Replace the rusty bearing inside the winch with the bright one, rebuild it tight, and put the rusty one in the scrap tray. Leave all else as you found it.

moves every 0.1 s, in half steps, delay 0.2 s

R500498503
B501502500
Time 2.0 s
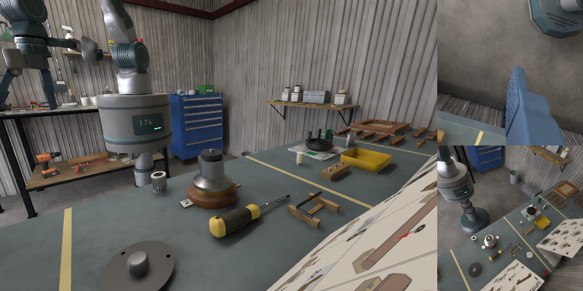C518 R374519395500600500577500564090e387380453

B505506500
B511512500
B517518500
B522524501
B527530501
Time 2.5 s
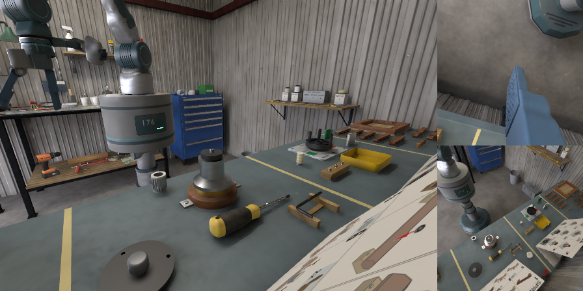C518 R379519395500600500577500564090e390380453

B531535501
B535539500
B539543500
B542546501
B544549501
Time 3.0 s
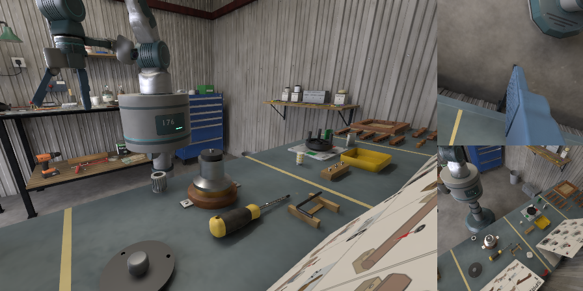C518 R404519394500600500577500564090e413380452

B546551501
B547552501
B547553501
B547553501
B546551501
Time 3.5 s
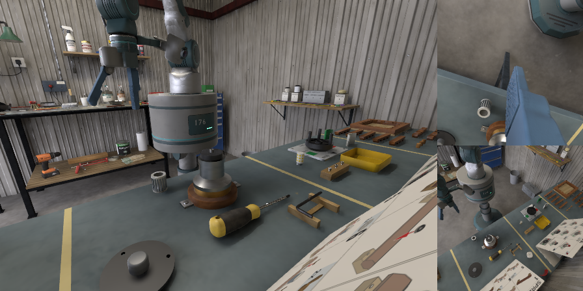C518 R441519392500600500577500564090e449380451

B545549501
B543547501
B540544501
B536541501
B532536501
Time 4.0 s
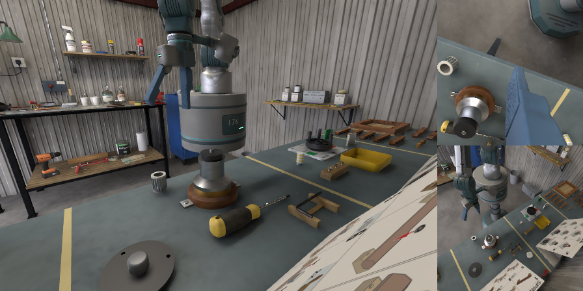C518 R477519391500600500577500564090e486380449

B528531500
B523526500
B518520500
B513514501
B508508500
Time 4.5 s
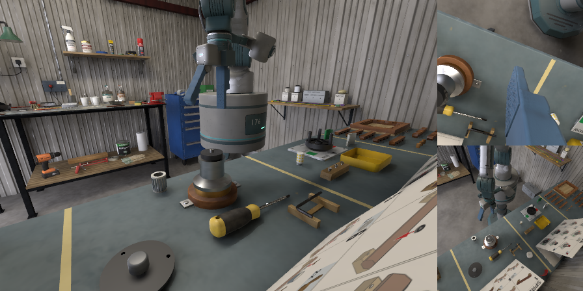C518 R499519390500600500576500564090e511380449

hold
hold
hold
hold
hold
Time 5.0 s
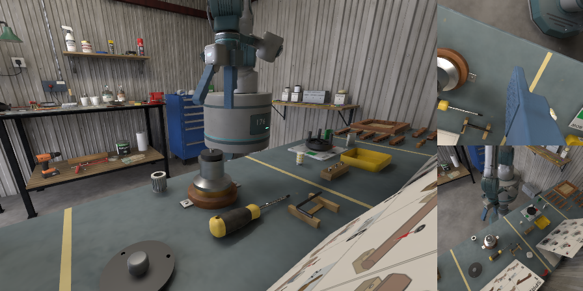C518 R504519390500600500576500564090e517380448

R504498493500516500465
R508500481500534500500
R511502468500550500500
R513504458500564500500
R513506455498570499500
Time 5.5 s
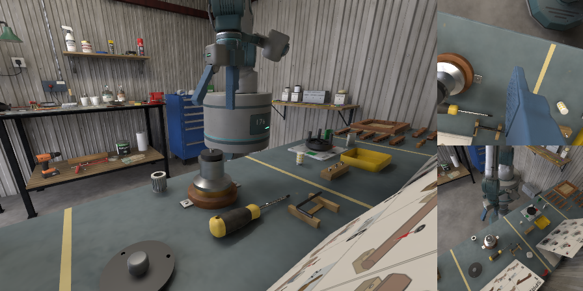C518 R506519387500600501586500550084e517381446

R515506455497572501500
R517504456498574502500
R519506457498574500500
R519506454498574500500
R519506455498572500500
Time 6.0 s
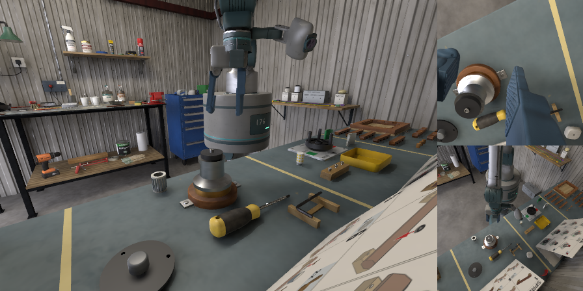C518 R510521374500600501599501484055e519386438

R519504454497570499500
R519504456497568499500
R517502465498554501500
R513500476499538501500
R506498490497520500500
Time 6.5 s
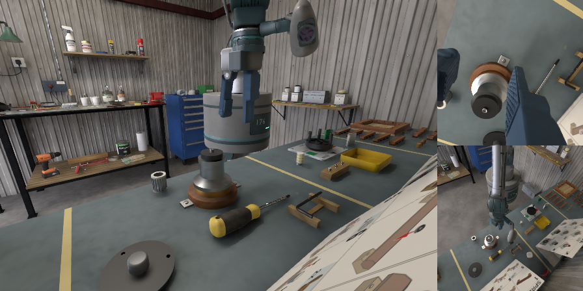C518 R514523362500600501572500430055e520392430

R501496498
hold
hold
hold
hold
R501496506
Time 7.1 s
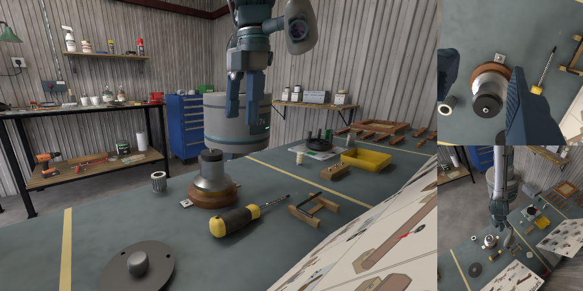C518 R516524358500600500558500419055e521394428

R501494506
hold
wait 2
E506508
E522530
E545562
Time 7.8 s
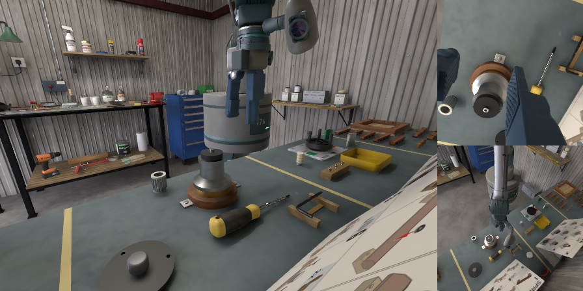C518 R516523359500600500558500419055e522393428

E569595
E587620
E596632
E593628
E580609
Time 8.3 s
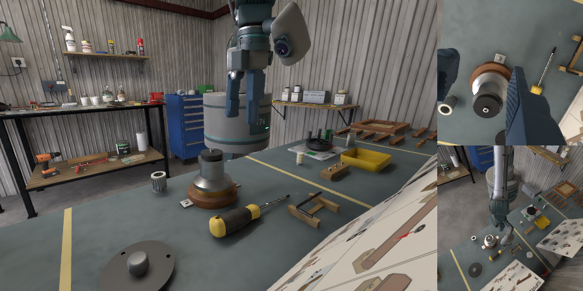C518 R516523359500600500558500419055e521393428

E557577
hold
hold
hold
hold
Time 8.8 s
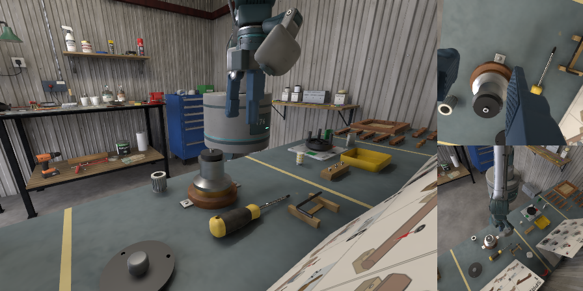C518 R516523359500600500558500419055e521393428

hold
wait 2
R518512488494500495460
R538530471485500490460
R558550455477500484460
R570560446471500478460
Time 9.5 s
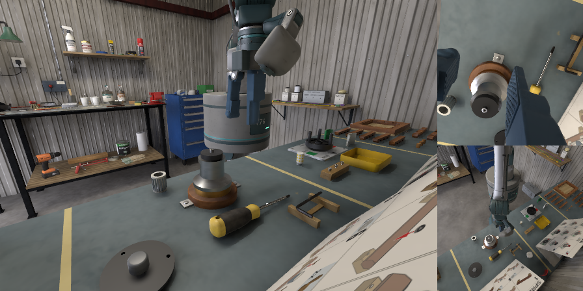C518 R518524357501600498558498419055e522394427

R571560441469500478479
R565554441470500480500
R551542453475500484500
R539530469481500488500
R522516484488500492500
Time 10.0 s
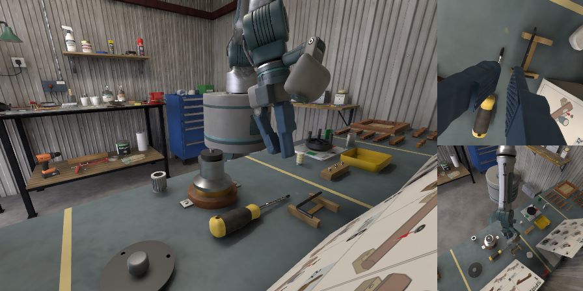C518 R535540343518595475555469423013e525404418

R509504495
hold
hold
R506524483
R509550467
